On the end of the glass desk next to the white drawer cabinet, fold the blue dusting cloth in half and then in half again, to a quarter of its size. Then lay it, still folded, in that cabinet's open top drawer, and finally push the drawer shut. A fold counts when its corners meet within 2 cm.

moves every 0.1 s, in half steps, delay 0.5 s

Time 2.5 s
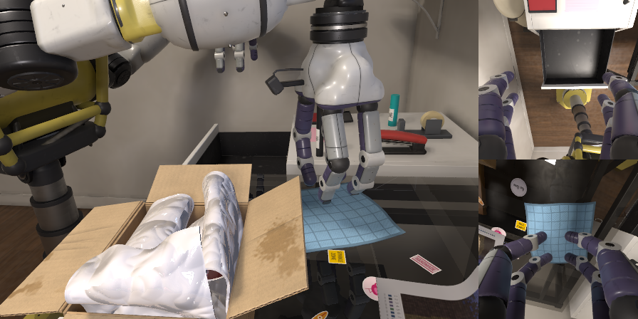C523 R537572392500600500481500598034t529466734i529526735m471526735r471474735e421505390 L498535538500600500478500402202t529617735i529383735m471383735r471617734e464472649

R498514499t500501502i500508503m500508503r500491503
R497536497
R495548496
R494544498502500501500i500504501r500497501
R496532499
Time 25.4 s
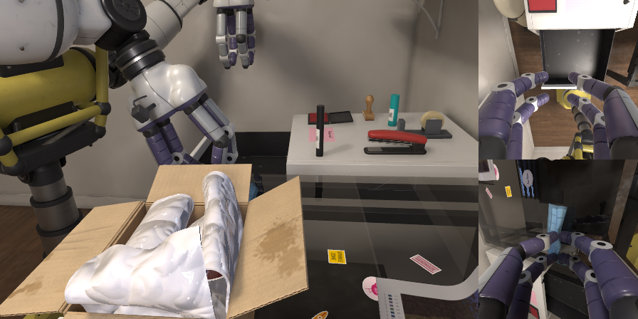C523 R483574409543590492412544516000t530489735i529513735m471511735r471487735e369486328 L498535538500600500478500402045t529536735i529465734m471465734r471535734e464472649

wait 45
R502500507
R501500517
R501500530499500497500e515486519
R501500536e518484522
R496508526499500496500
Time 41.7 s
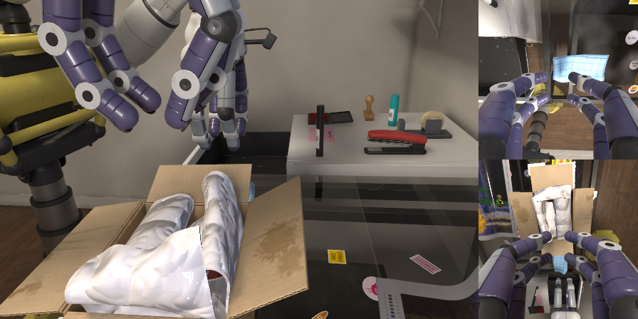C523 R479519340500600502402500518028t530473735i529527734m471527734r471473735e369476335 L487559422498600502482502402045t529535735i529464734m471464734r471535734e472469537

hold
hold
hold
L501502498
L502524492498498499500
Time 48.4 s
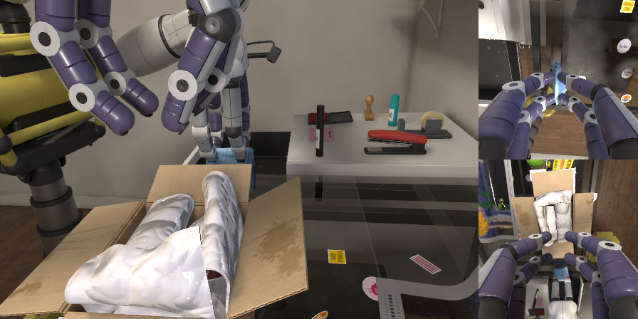C523 R479518338500600500402500518028t530473735i529527734m471527734r471473735e368475335 L491562420502600505484505401000t530510735i529484735m471485735r471511735e487498535

L492546460526500496500
L490540457519500493500
L489538453513502493500
L490538451508502494500
L489536448506502495500
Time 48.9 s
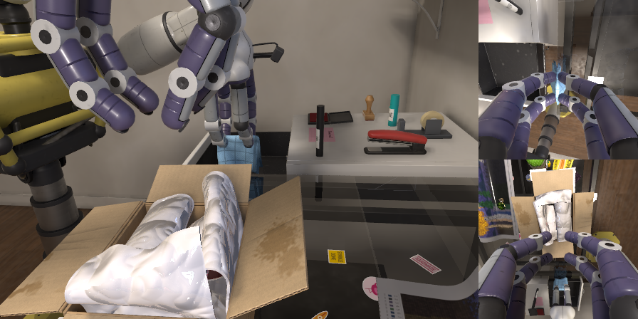C523 R479518339500600500402500518028t530473735i529527734m471527734r471473735e368475335 L494565437503598520482520404000t530510735i529484735m471485735r471511735e487497537

L488534450504502495500
L488534450
L492528458501500496500
L495520469
L497512482
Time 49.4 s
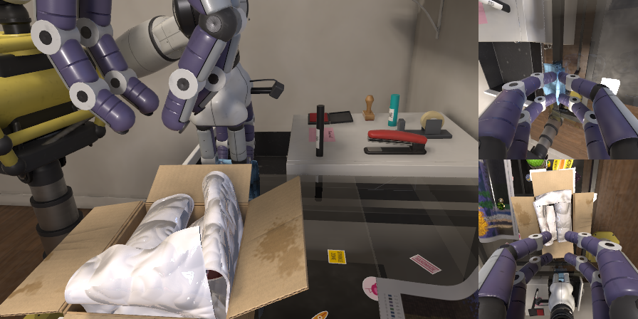C523 R479518338500600500402500518028t530473735i529527734m471527734r471473735e368475335 L492576426505593536482536408000t530510735i529484735m471485735r471511735e476503513

hold
Lt500480490i500531485m500529486r500471485
Lt500494495i500516493m500514493r500488493
Lt500508499i500499499m500498499r500505499
Lt500512500i500494500m500493500r500511500
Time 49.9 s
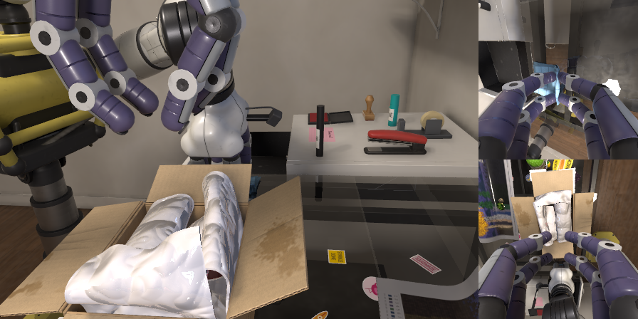C523 R479518338500600500402500518028t530473735i529527734m471527734r471473735e368475335 L489583414505592539483539410000t530509735i529484735m471485735r471511735e465510497

Lt500511501i500491501m500491501r500511501
Lt500506501i500494501m500494501
Lm500498500r500502500
hold
hold
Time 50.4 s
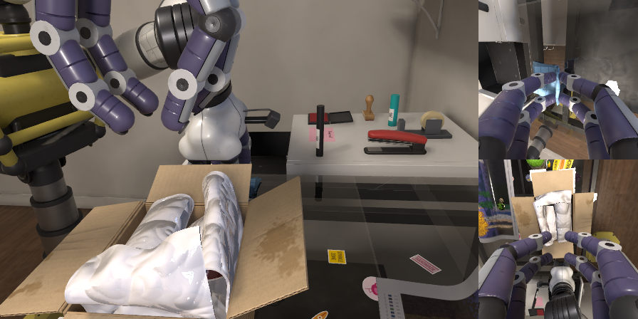C523 R479518338500600500402500518028t530473735i529527734m471527734r471473735e368475335 L489583414507592538483539409004t530515734i529485734m471485733r471513733e466510498

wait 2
L500502500497502501500t500511501i500493500m500493500r500507500e504490508
L500500500495504503500t500513501e507480517
L499500502489506503500t500514502i500494500m500494500e523474534
L501502503484506505500t500511502
L503500505479508508500
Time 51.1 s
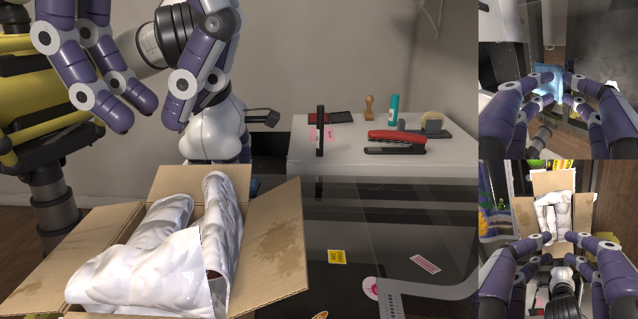C523 R479518338500600500402500518028t530473735i529527734m471527734r471473735e368475335 L489583414507592538483539409018t530521734i529478735m471478734r471522734e466510498

L502498507474512511500r500501500
L500498506471512512500t500505502
L501496509473512513500t500501501
L502494507476510511500t500495500e546502575
L503496505480508511500t500493499
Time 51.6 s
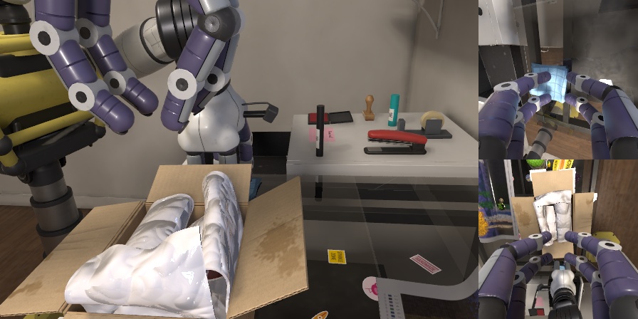C523 R479518338500600500402500518028t530473735i529527734m471527734r471473735e368475335 L490583414507596527477528407036t530532734i529470735m471470734r471529734e473504509

L501496503487506509500
L501500503492502506500
hold
hold
hold
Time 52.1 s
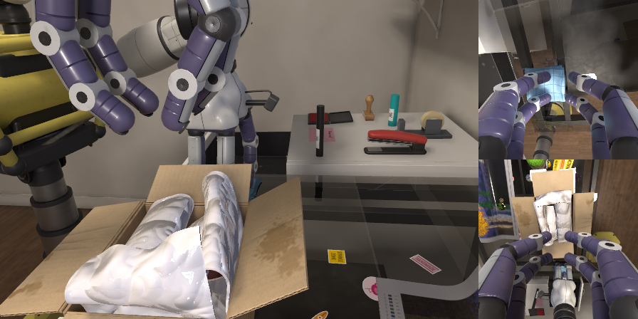C523 R479518339501600500402500518028t530473735i529527734m471527734r471473735e368475335 L490582414502600504465504406036t530532735i529470735m471470734r471530734e485503529

hold
L498502499500502500500
L499504497500504500500
L500506494500506500500
L500508494
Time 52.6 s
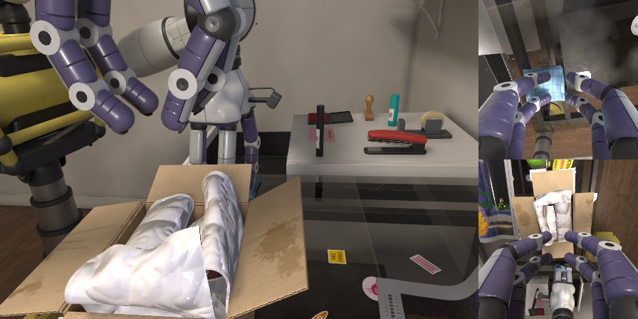C523 R479518338500600500402500518028t530473735i529527734m471527734r471473735e368475335 L490582414500600500465500406034t530530735i529470735m471470734r471530734e487504532

L501508498500502500500
L500506500
L500504500t500494500i500506500m500505500r500495500
L500504500
Lt500494500i500505500m500505500r500495500
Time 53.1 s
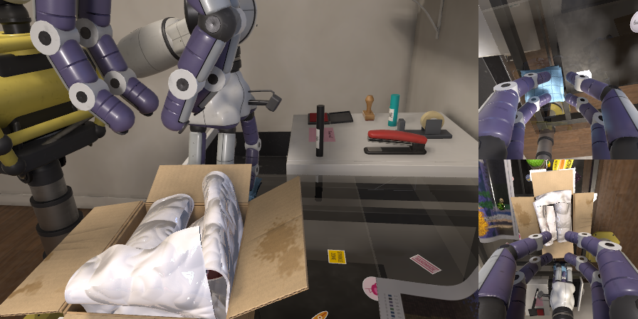C523 R479518338500600500402500518028t530473735i529527734m471527734r471473735e368475335 L489583413500600500461500408034t530530735i529470735m471470734r471530734e487505531

Lt500494500i500505500m500505500r500495500
Lt500495500i500505500m500505500r500495500
Lt500495500i500505500m500505500r500495500
L500504500t500495500i500505500m500505500r500495500
L500506500t500494500i500504500m500505500r500495500
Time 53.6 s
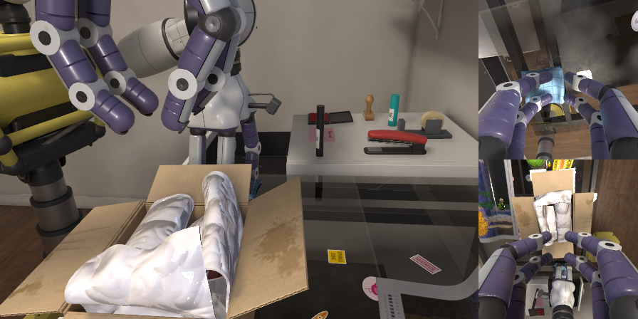C523 R479518338500600500402500518028t530473735i529527734m471527734r471473735e368475335 L489584413500600500461500408023t530524735i529475735m471474734r471526734e487505531

Lt500494500i500504500m500505500r500495500
Lt500494500i500504500m500505500r500495500
L500506500t500494499i500504500m500505500r500495500
Lt500494499i500504500m500505500r500495500
Lt500497499i500500501m500505500r500494499
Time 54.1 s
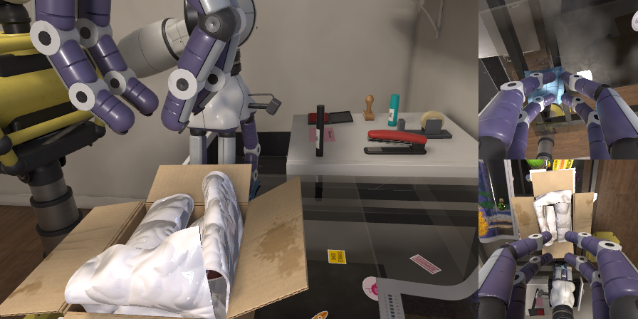C523 R479518338500600500402500518028t530473735i529527734m471527734r471473735e368475335 L489584413500600500461500408006t530515735i529484734m471482734r471518735e487505531

Lt500498499m500501500r500493499
Lt500497499i500502500m500502499r500497499
L500506500t500489495i500514494m500514494r500485493
Lt500481491i500526488m500527488r500474487
Lt500475487i500534482m500535482r500465481
hold
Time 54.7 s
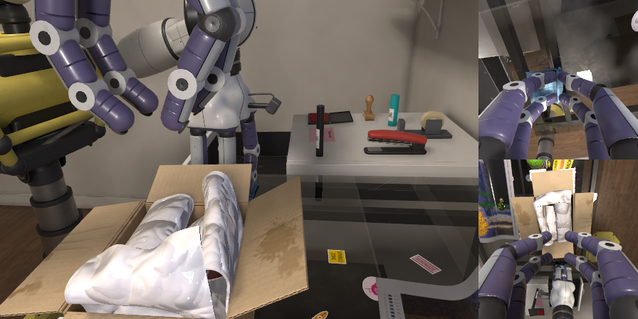C523 R479518338500600500402500518028t530473735i529527734m471527734r471473735e368475335 L489584413500600500461500408000t530510735i529485735m471486735r471513736e487505531

hold
L500506500
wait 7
L500500500
L500496500
L500490500
L500478500
L500468500
L500470500
L500480500
L500492500
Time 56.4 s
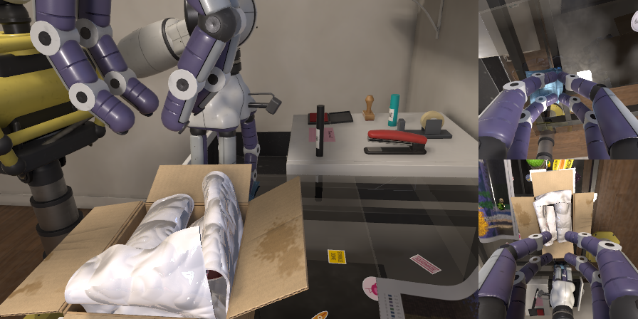C523 R479518338500600500402500518028t530473735i529527734m471527734r471473735e368475335 L489584413500600500461500408000t530509735i529486734m471487735r471512735e487505531

hold
hold
hold
hold
hold
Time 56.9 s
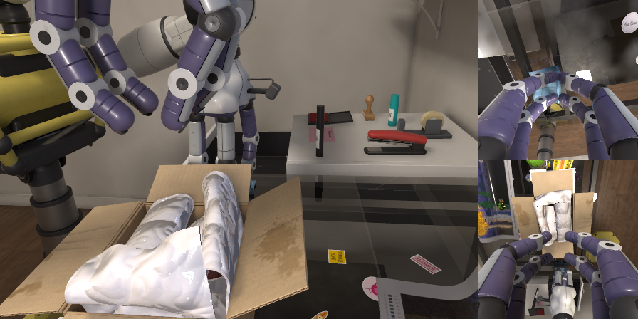C523 R479518338500600500402500518028t530473735i529527734m471527734r471473735e368475335 L489577413500600500461500408000t530509735i529486734m471487735r471512735e486502531

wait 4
Le506518502
Le509532499
Le509536499
L500498500e506528495
L500490500e499504496
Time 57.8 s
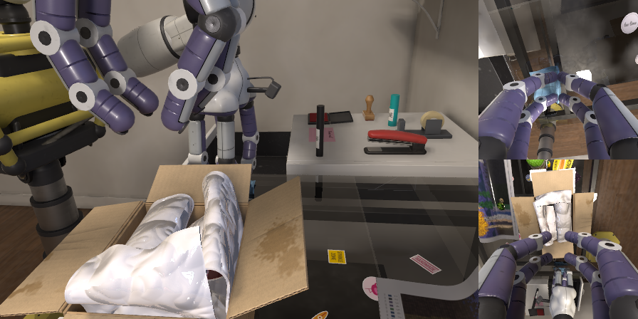C523 R479518338500600500402500518028t530473735i529527734m471527734r471473735e368475335 L489577413500600500461500408000t530509735i529486734m471487735r471512735e486502531

L499478502e494478500
L500460506
L503446518500498500500
L510442536504492499500
L513450559509486497500
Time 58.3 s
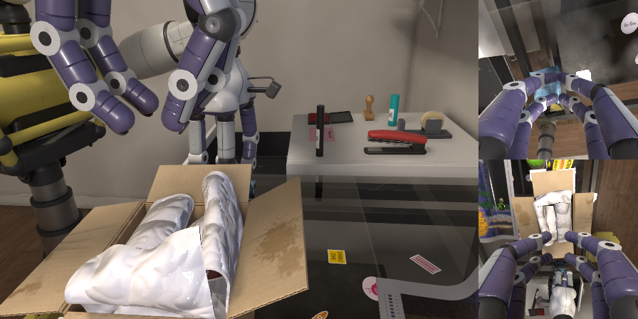C523 R479518338500600500402500518028t530473735i529527734m471527734r471473735e368475335 L490576413500600500461500408000t530509735i529486734m471487735r471512735e488509530

L514468578514480496500e503460543
L515488586518478497500e498448541
L514504571522480496500e493466517
L508520542525486495500e491500476
L501538504528492496500e478520430
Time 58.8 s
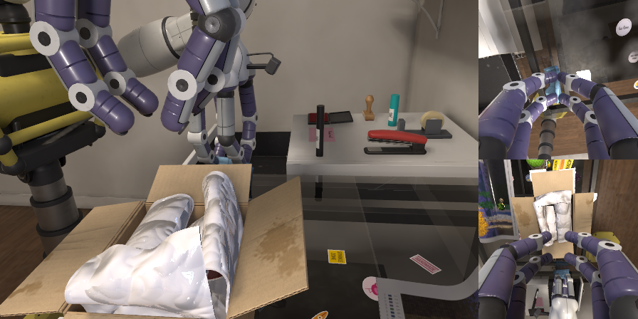C523 R479518338500600500402500518028t530473735i529527734m471527734r471473735e368475335 L491564419501600502465502406000t530509735i529486734m471487735r471512735e488500535

L495544475528498496500
L492542460525500495500
L490538457516500495500
L489536455510500495500
L489534453508502496500
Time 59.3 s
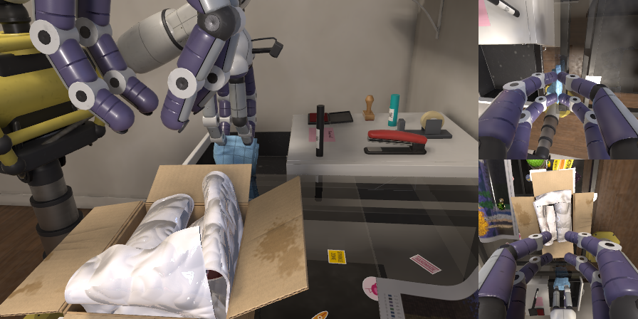C523 R479518339500600500402500518028t530473735i529527734m471527734r471473735e368475335 L494563437504599516481516403000t529509735i529486734m471487735r471512735e487493541

L488534450506502495500
L490532451504502495500
L490530451
L491528455501502496500
L494522467
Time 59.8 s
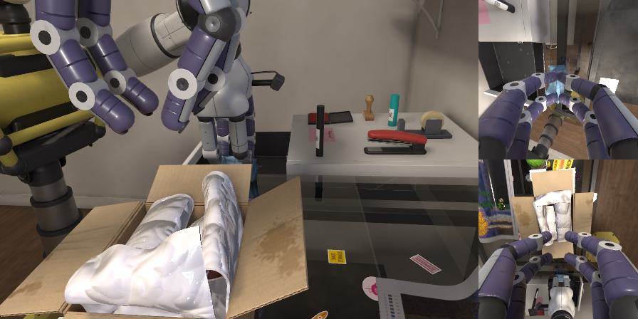C523 R479518339500600500402500518028t530473735i529527734m471527734r471473735e368475335 L492574427505594534483534408000t529509735i529486734m471487735r471512735e476502514

L494512477
L497506489
hold
hold
hold
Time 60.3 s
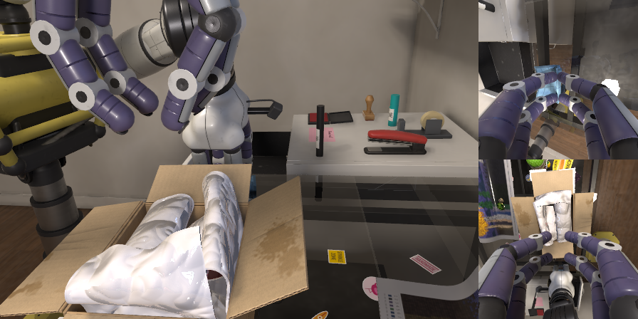C523 R479518338500600500402500518028t530473735i529527734m471527734r471473735e368475335 L490581416505592538483538409000t529509735i529486734m471487735r471512735e467508501

hold
hold
hold
hold
hold
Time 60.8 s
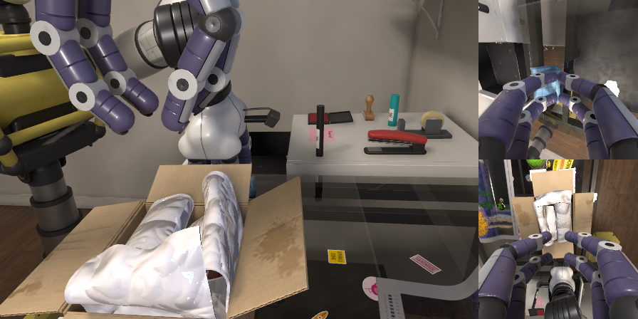C523 R479518338500600500402500518028t530473735i529527734m471527734r471473735e368475335 L490583413507592538483538409000t529509735i529486734m471487735r471512735e465509498

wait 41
L499500502497502501500e503484505
L501500503496506501500e506474514
L503498503496510501500
L501498504493512502500
L501500504492514504500
L501498509492514504500
L500500506491514503500e525484535
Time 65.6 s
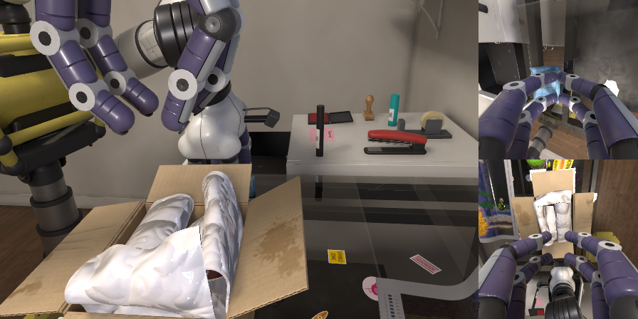C523 R479518338500600500402500518028t530473735i529527734m471527734r471473735e368475335 L489583414507593537481537409000t529509735i529486734m471487735r471512735e466506500

L502500507491514503500
L503498505492514506500
L501500504492512506500
L501502504495510503500
L499500502497506503500
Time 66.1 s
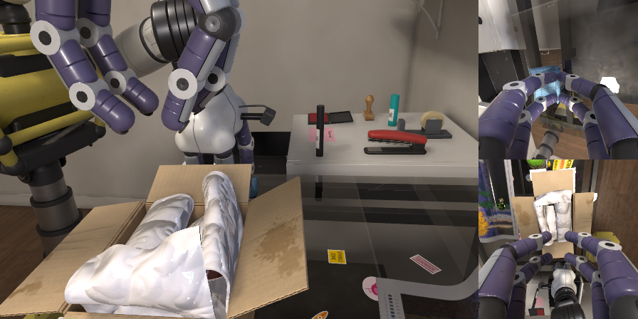C523 R479518338500600500402500518028t530473735i529527734m471527734r471473735e368475335 L490583415511595530469532410000t529509735i529486734m471487735r471512735e472502508

L499498502497502503500
L501502503499502502500
hold
hold
hold
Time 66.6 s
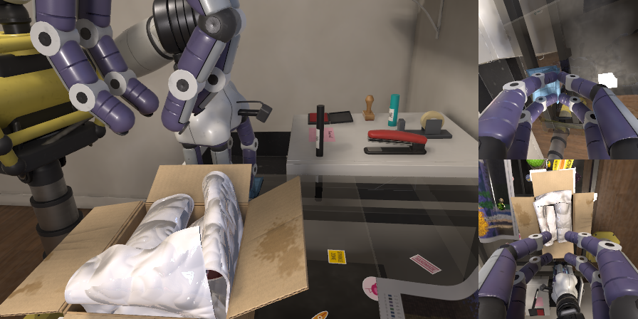C523 R479518339500600500402500518028t530473735i529527734m471527734r471473735e368475335 L490583415512597522458525413000t529509735i529486734m471487735r471512735e476501515

hold
hold
hold
hold
hold
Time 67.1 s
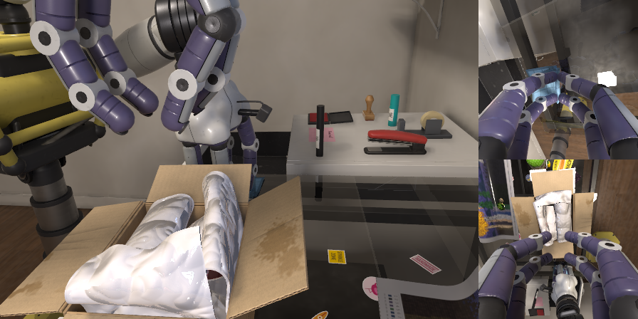C523 R479518338500600500402500518028t530473735i529527734m471527734r471473735e368475335 L490583416511597521456524413000t529509735i529486734m471487735r471512735e477501515

L500492500498498499500
L502482501496496501500
L503466503491494503500
L505454504486490506500
L506444506483488507500
L505440504482486509500
L506440495480484511500
L504446487478484510500
L503464482476484509500
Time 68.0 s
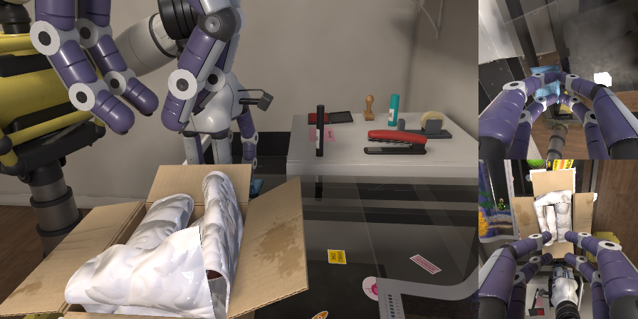C523 R479518338500600500402500518028t530473735i529527734m471527734r471473735e368475335 L490578416509598517460519411000t529509735i529486734m471487735r471512735e478499518

L502478480472484510500
L501488477471484512500
L501494475471484512500
L501496471472484510500
L501498469472484508500e523518547
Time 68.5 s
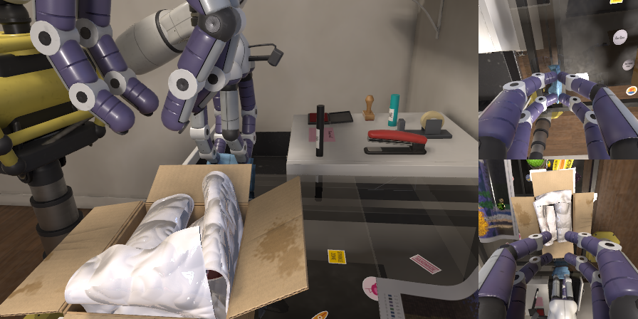C523 R479518338500600500402500518028t530473735i529527734m471527734r471473735e368475335 L491562413500600496474497404000t529509735i529486734m471487735r471512735e484494532

L498500472474488509500
L498500479479490508500
L500500485486494506500
L500500492491496503500
hold
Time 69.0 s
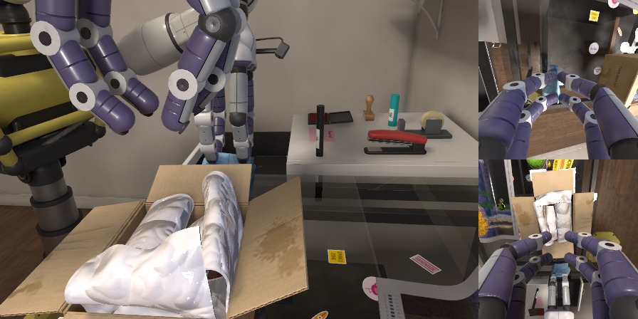C523 R479518338500600500402500518028t530473735i529527734m471527734r471473735e368475335 L491560404495596471490471405000t529509735i529486734m471488734r471512735e491498545

hold
hold
L501500498
hold
L500500500
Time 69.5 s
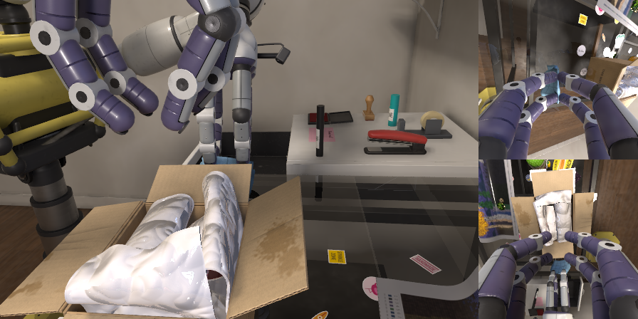C523 R479518338500600500402500518028t530473735i529527734m471527734r471473735e368475335 L490559400493592460497460408000t529509735i529486734m471488734r471513735e493501549

hold
hold
hold
hold
hold
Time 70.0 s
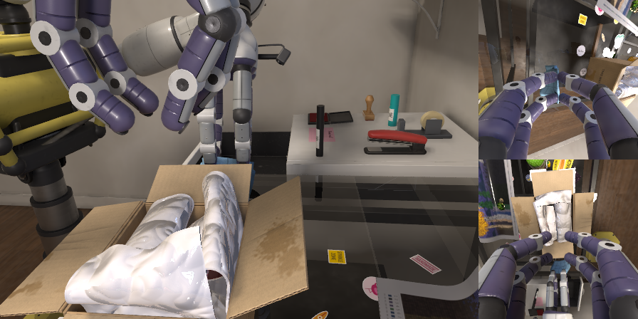C523 R479518338500600500402500518028t530473735i529527734m471527734r471473735e368475335 L491559400493591460497460409000t529509735i529486734m471488734r471513735e494502550

hold
hold
hold
hold
hold
